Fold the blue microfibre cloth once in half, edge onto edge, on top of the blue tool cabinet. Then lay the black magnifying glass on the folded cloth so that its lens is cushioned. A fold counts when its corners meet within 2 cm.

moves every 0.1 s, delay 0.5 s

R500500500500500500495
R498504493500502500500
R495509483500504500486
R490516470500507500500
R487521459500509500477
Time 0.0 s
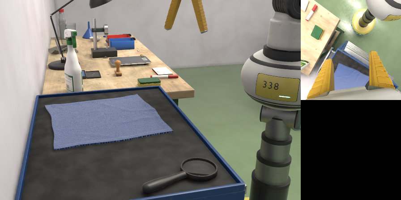C521 R528548552500600500585500448111e621431565

R485524453500510500500
R485525451499511500490
R484525451499512500500
R484525451499511500490
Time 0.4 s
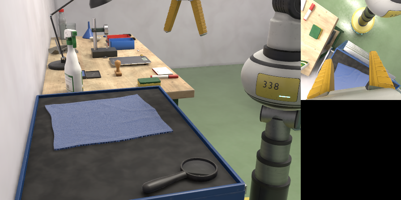C521 R527551547500600500583500445107e618431564

R484526450499511500500
R484526449499512500491
R484526449499512500500
R484525451499511501490
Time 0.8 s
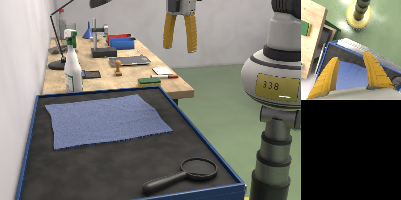C521 R520562525500600501572501431078e599435555

R484526451499511501500
R484526449498512500490
R484526450498511500500
R484525452499511500495
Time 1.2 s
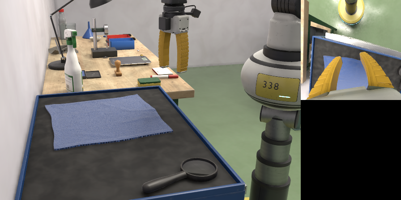C521 R514573504501600501560501420060e585443543

R487521459499510501500
R489517466499508501500
R493511478499505501500
R497504491499502500500
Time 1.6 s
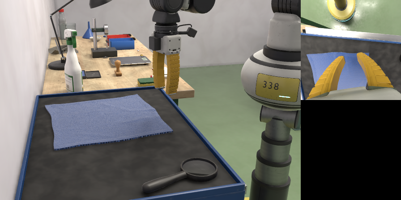C521 R507584484500600501546500411041e575455530

hold
hold
R500502500
R500510499
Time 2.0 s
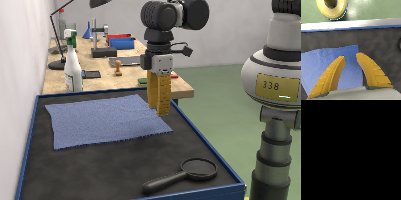C521 R502591470500600501535501406037e570465522

R500519498500501500500
R501522498
R501521498500501500500
R501516499
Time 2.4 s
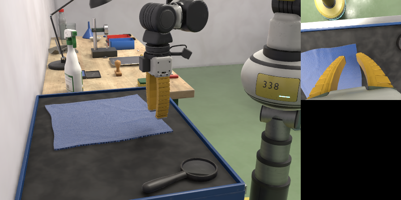C521 R502592469500600500535500406037e570465522

R500512500500500500490
R500507500
R500504500500500500490
R500502501
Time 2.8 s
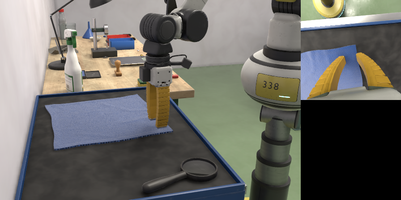C521 R502599469500600500534500406037e567468520

R499502502
R498502504500500500490
R498501504500500500490
R498501505500500500490
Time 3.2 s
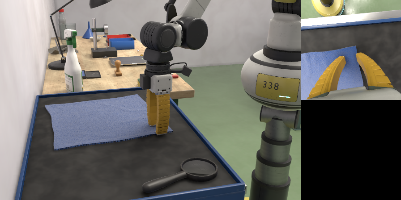C521 R503603468500600500534500406036e566472518

R499501504
R499501503500500500491
R500501501500500500491
R500501500500500500495
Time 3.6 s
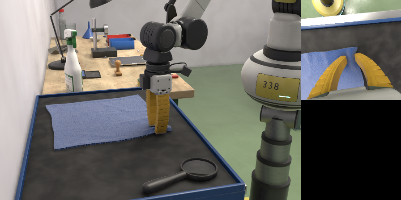C521 R502603470500600500534500406026e565472518

R500500500500500500495
hold
hold
hold
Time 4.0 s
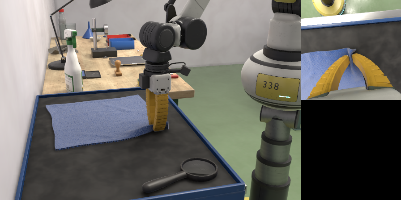C521 R502604471500600500534500406009e565472519

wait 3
R500493501
R499484502
R498475506499500499500
R497471510497501499500
R494468519496501499500
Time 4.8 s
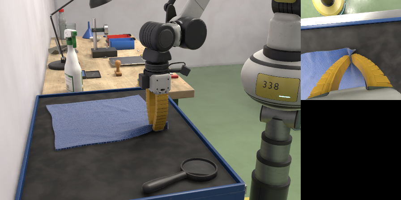C521 R502603471500600500534500406004e565471519

R491467528495500499500
R488467537495500498500
R485469543495501498500
R483474549495501498500
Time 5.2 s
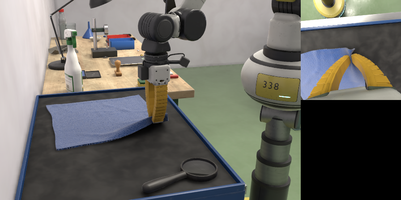C521 R501596472501600499534499406004e567468521

R483482552495501498500
R483498551495500498500
R483511550495500498500
R484521547495501498500
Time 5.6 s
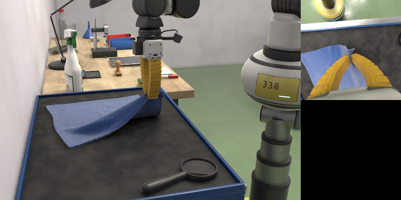C521 R497583485503600492533492406004e570458531

R486524541496501498500
R490523532496501499500
R492521523497500499500
R495518515498500499500
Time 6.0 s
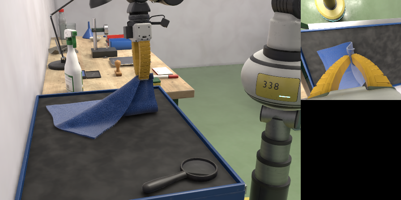C521 R490579508506598483532482407004e568454546

R497515509499500499500
R499509505
hold
R500500500
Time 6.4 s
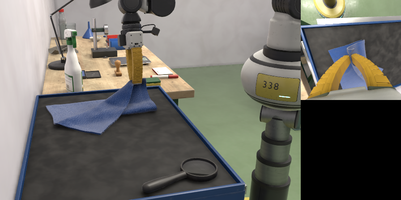C521 R485587521507597477530476408004e562458552

hold
hold
hold
R499507505
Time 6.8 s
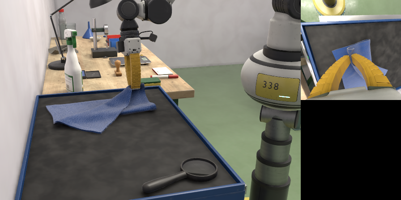C521 R484592525508597476530474408004e557462554

R497514509
R497517508
R498515504500500500531
R500509501
R500503500
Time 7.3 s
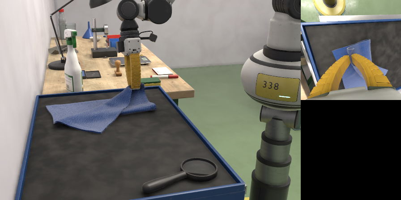C521 R484592525508597476530474408004e557462554

hold
hold
hold
R499500501
